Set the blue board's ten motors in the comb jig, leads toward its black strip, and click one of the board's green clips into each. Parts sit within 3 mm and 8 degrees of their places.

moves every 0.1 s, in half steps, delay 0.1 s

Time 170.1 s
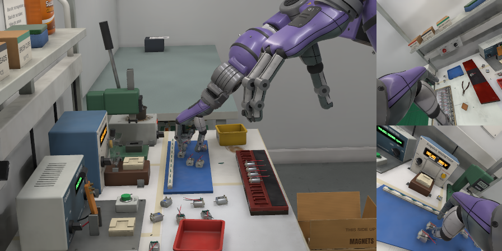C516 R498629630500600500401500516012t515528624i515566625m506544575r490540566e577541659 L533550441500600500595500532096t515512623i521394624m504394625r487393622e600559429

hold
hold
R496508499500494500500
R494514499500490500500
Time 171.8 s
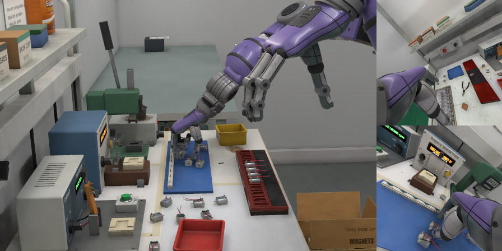C516 R494635630500600500401500512014t515526624i515566625m506544575r490540566e575547658 L534550441500600500595500532096t515512623i521394624m504394625r487393622e600559429

Rt500502500
R502504500t500501500
hold
hold
Rt500505500i500497500
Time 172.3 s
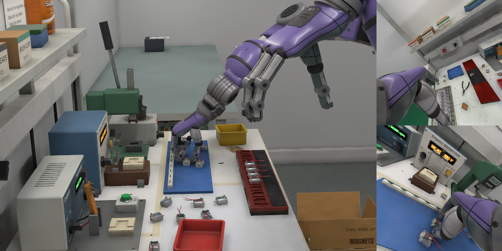C516 R494636630500600500401500512012t515528624i515566625m506544575r490540566e575548658 L534550441500600500595500532096t515512623i521394624m504394625r487393622e600559429

hold
Rt500505500i500496500
Rt500502500i500499500
Rt501506498i501495498m500500498r500500499
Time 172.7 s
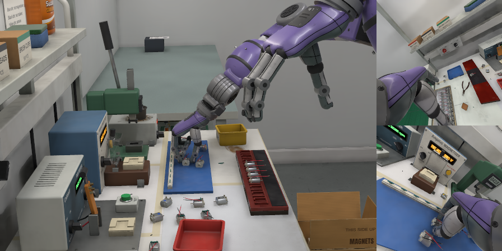C516 R494636630500600500401500512008t515531625i515564625m506543575r490540566e575548658 L534550441500600500595500532096t515512623i521394624m504394625r487393622e600559429

Rt501510497i501491497m500500497r500500497
Rt501511497i501490497m500500497
Ri501490497m500500497r500500497
Rm500500497r500500497
Rm500500497r500500497
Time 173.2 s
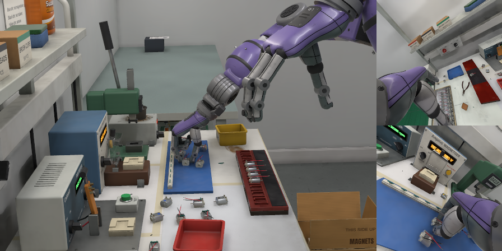C516 R494636630500600500401500512007t515532624i515563625m506544570r490540562e575548658 L534550441500600500595500532096t515512623i521394624m504394625r487393622e600559429

Rm500500497r500500497
R500498500
R500494500m500500497r500501497
R500488500
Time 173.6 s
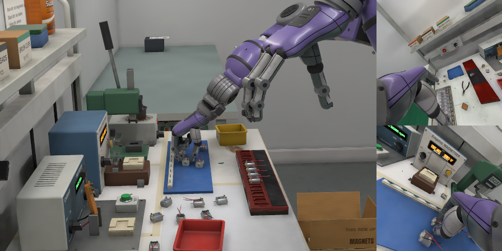C516 R494636630500600500401500512007t515532624i515563625m506544567r490541558e575547658 L533550441500600500595500532096t515512623i521394624m504394625r487393622e600559429

R500480500m500500497
R508464499500506500500m500500497r500501499
R520446497500518500500
R541442491502538500500
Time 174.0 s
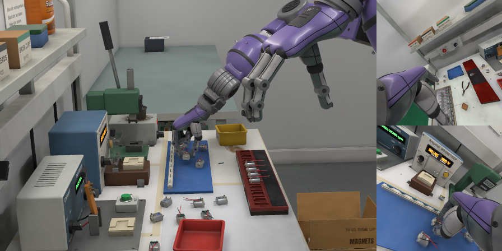C516 R496629630500600500402500518007t515532624i515563625m506544563r490542556e576542659 L533550441500600500595500532096t515512623i521394624m504394625r487393622e600559429

R565452487504562499500
R582470484504578499500
R588486481504586497500
R588500481503586495500
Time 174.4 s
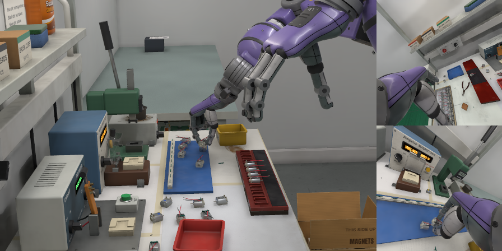C516 R509622627500600502418499557007t515532624i515563625m506544563r490542556e578537659 L534550441500600500595500532096t515512623i521394624m504394625r487393622e600559429

R588504481503586495500
R590506482503588495500
R590512482503588493500
R576518485501576494500
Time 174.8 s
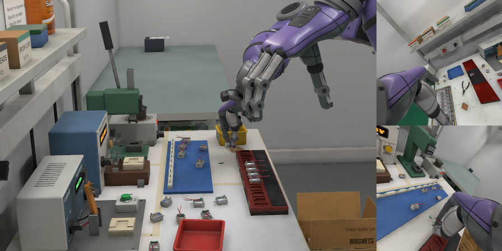C516 R530622624504600501473500596007t515532624i515563625m506544563r490542556e573549657 L534550441500600500595500532096t515512623i521394624m504394625r487393622e600559429

R557524488501554494500
R533526492501532496500
R516530497
R504526499
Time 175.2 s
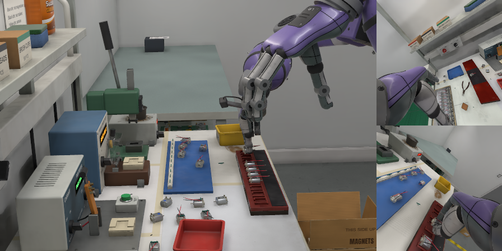C516 R538627622506600501499499600007t515532624i515563625m506544563r490542556e572555656 L534550441500600500595500532096t515512623i521394624m504394625r487393622e600559429

R500516500
R500508498
hold
hold
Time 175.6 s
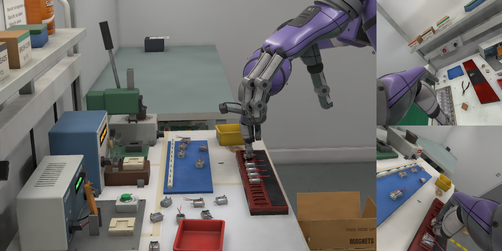C516 R538630622507600501499499600007t515532624i515563625m506544563r490542556e572557655 L533550441500600500595500532096t515512623i521394624m504394625r487393622e600559429

Rt500510497m500501500r499501499
hold
R500502502498500500500
R499508504494502499500
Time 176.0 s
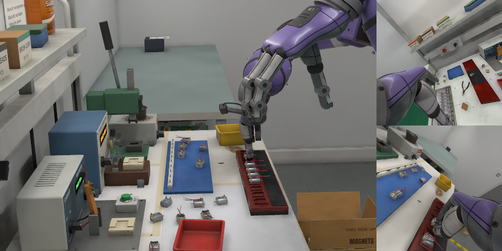C516 R538630622507600501499499600007t515532624i515563625m506545563r489543555e572557655 L533550441500600500595500532096t515512623i521394624m504394625r487393622e600559429

R499510504494502499500
R500510502
R500508500
R496506499
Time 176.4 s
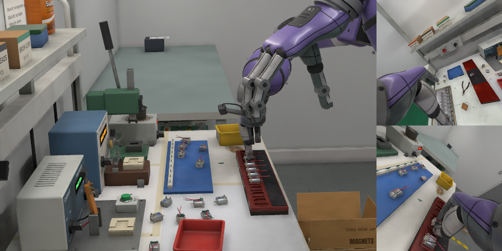C516 R538632622507600498500502600007t515532624i515563625m506545563r489543555e573556655 L533550441500600500595500532096t515512623i521394624m504394625r487393622e600559429

hold
R496504499
hold
R500502500
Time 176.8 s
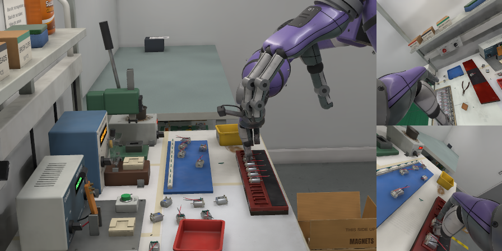C516 R537633622507600498500502600007t515532624i515563625m506545563r489543555e572557655 L534550441500600500595500532096t515512623i521394624m504394625r487393622e600559429

hold
hold
R498500502t501505499i501495499
R499500504t500501500i500500501
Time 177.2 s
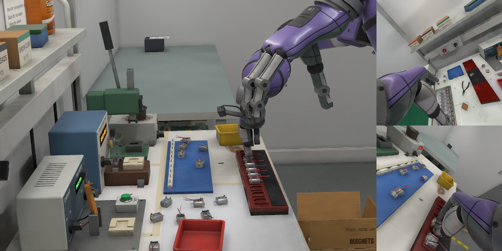C516 R537633622507600498500502600007t514532624i515563625m506545563r489543555e572557655 L534550441500600500595500532096t515512623i521394624m504394625r487393622e600559429

Rt500499500i500501500
Rt500499500i500501500
R500494500i500501499
R500486500
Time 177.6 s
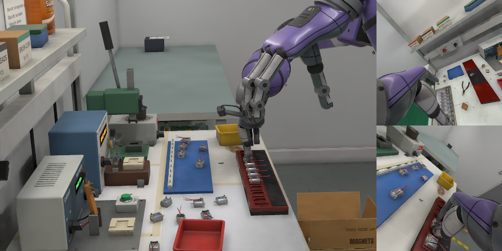C516 R537633623507600498500502600010t514530625i515565625m506545563r489543555e572557655 L534550441500600500595500532096t515512623i521394624m504394625r487393622e600559429

R500478500t501500500i500499500
R500474502500498500500t501498500m500499503r500499503
R492468512500488500500i500500501m500498504r501497506
R480464524500476500500t500498500i500501500m500499507r501498507
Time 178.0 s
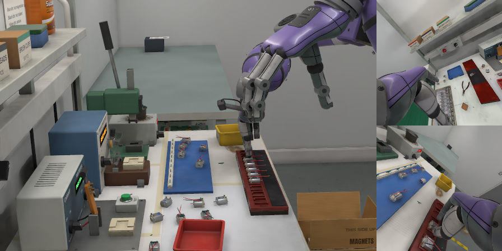C516 R537628623507600498499502600010t515529625i515564625m506544564r489542557e573554656 L533550441500600500595500532096t515512623i521394624m504394625r487393622e600559429

R463468543500456502500m500500505r500499506
R448476562501436504500m500500503r500500504
R439488572499426504500m500500502r500500503e537400512
R436496574499424506500m500500502
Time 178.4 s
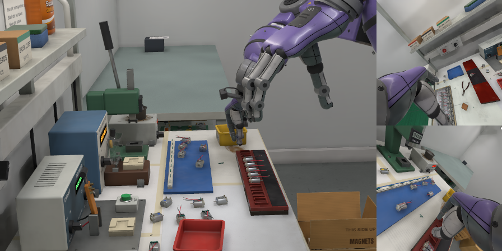C516 R528622633506600500464502593012t515528625i515566625m506543570r490541565e576540659 L533550441500600500595500532096t515512623i521394624m504394625r487393622e600559429

R436498576499424506500m500500502
R440500575499424504500m500500502
R439506578497422505500m500500502
R442514573497426505500
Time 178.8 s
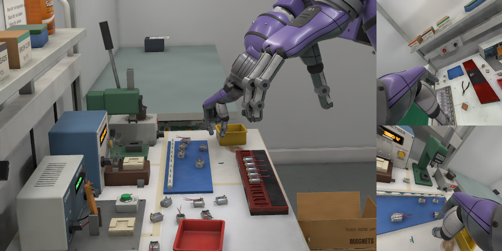C516 R515622648503600501421501562012t515528625i515566625m506543572r490541566e582524659 L534550441500600500595500532096t515512623i521394624m504394625r487393622e600559429

R453520559497442505500m500501502
R470526538497462505500
R487528519498482502500
R495526507
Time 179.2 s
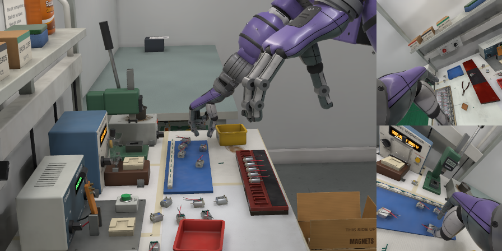C516 R506627658500600500404500529012t515528625i515566625m506543574r490541566e581524659 L533550441500600500595500532096t515512623i521394624m504394625r487393622e600559429

R498518500
R498510500
R500504500
hold
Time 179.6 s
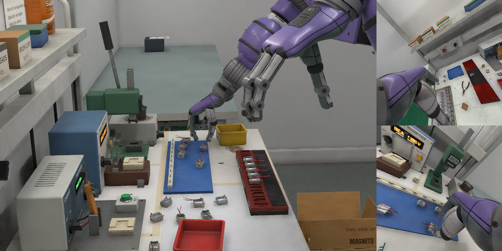C516 R506630659500600500404500529012t515528625i515566625m506544574r490541566e581527659 L533550441500600500595500532096t515512623i521394624m504394625r487393622e600559429

hold
hold
R500508500500488500500
R502514500500480500500
R502512502500484500500
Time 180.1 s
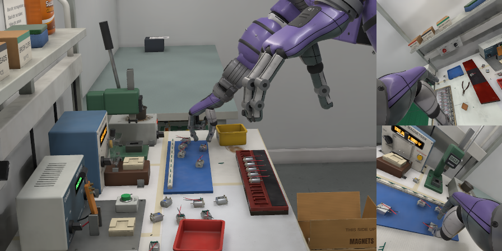C516 R506630658500600500403500526012t515528625i515566625m506544574r490541566e581528659 L534550441500600500595500532096t515512623i521394624m504394625r487393622e600559429

hold
hold
hold
R500512500
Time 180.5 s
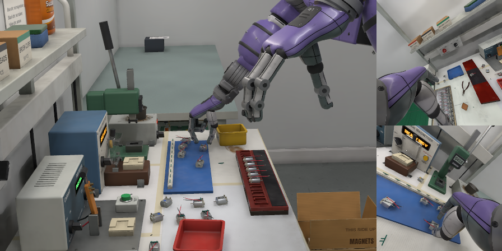C516 R506632658500600500402500519012t515528625i515566625m506544574r490541566e580529659 L534550441500600500595500532096t515512623i521394624m504394625r487393622e600559429

R500524500
R500526498
R500516500
R500508500
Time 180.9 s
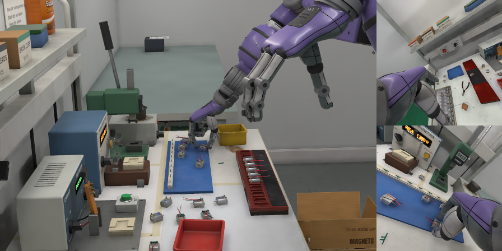C516 R506636658500600500402500519012t515528625i515566625m506544574r490541566e580532660 L533550441500600500595500532096t515512623i521394624m504394625r487393622e600559429

hold
hold
hold
Rt500506500i500496500
hold
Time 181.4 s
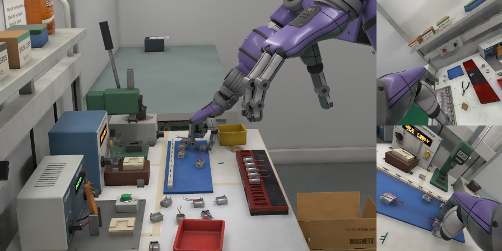C516 R506636658500600500402500519011t515529625i515565625m506544574r490541566e580533660 L533550441500600500595500532096t515512623i521394624m504394625r487393622e600559429

Rt500506500i500496500
Rt500503499i500498499
Rt501507497i501494498m500500498r500500498
Rt501511496i501489497m500500497r500500497
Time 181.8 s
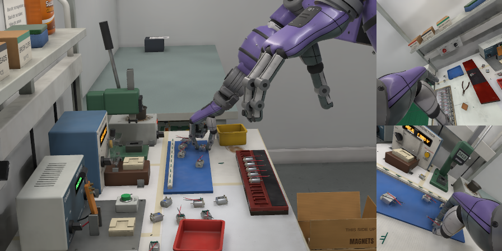C516 R506636658500600500402500519008t515531625i515564625m506544574r490541565e580533660 L534550441500600500595500532096t515512623i521394624m504394625r487393622e600559429

Rt501511497m500500497r500500497
Ri502489497m500500497r500500497
Rm500500497r500500497
Rt501511497m500500497r500500497
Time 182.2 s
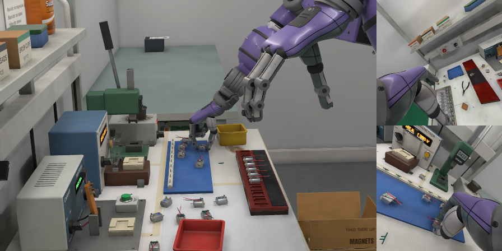C516 R506636658500600500402500519007t515532624i515563625m507544571r490541562e580533660 L534550441500600500595500532096t515512623i521394624m504394625r487393622e600559429

Rm500500497r500501497
R500498500
R500494500m500500497r500501497
R500486500
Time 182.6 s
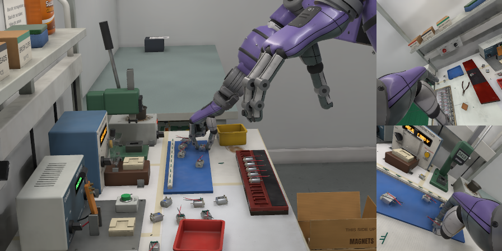C516 R506636658500600500402500519007t515532624i516563625m507544567r490542558e580532660 L533550441500600500595500532096t515512623i521394624m504394625r487393622e600559429

R500478500m500500497r500501498
R502464489500494500500
R510448474500484500500
R521442446498466500500m500501499
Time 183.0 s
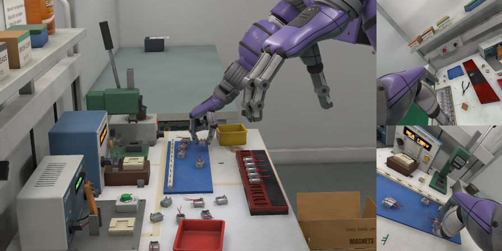C516 R507630657500600500401500516007t515532624i516563625m507544564r490543556e581529659 L533550441500600500595500532096t515512623i521394624m504394625r487393622e600559429

R533454411496446501500
R541472389496432501500
R544488381496426499500
R546496378496424499500
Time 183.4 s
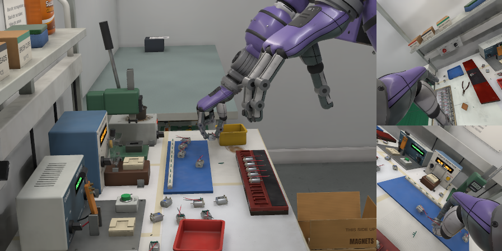C516 R514622639499600498403499477008t515532624i516563625m507545563r490543556e584519658 L534550441500600500595500532096t515512623i521394624m504394625r487393622e600559429

R544502381496426499500
R544502379496426499500
R544502381495426497500
R546500378495426497500
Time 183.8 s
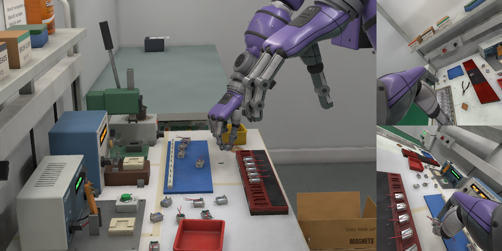C516 R524622611502600496432499427008t515532624i516563625m507545563r490543556e576515654 L534550441500600500595500532096t515512623i521394624m504394625r487393622e600559429

R545500376495424497500
R543504377497424496500
R542510381497428496500
R537518396498438498500
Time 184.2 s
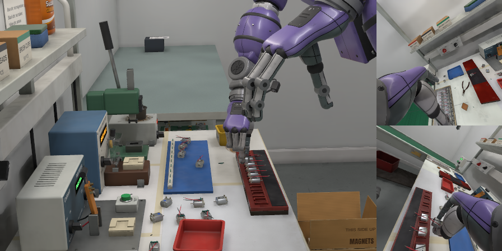C516 R533622589505600497472499404008t515532624i516563625m507545563r490543556e564514647 L534550441500600500595500532096t515512623i521394624m504394625r487393622e600559429

R527522424496454499500
R516526454498472498500
R505528483
R499524496
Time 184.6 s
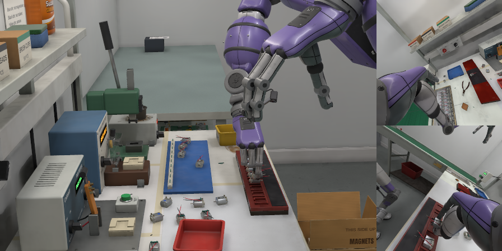C516 R538627575508600498501498400008t515532624i516563625m507545563r490543556e551518636 L533550441500600500595500532096t515512623i521394624m504394625r487393622e600559429

R500516500
R500508500
hold
hold
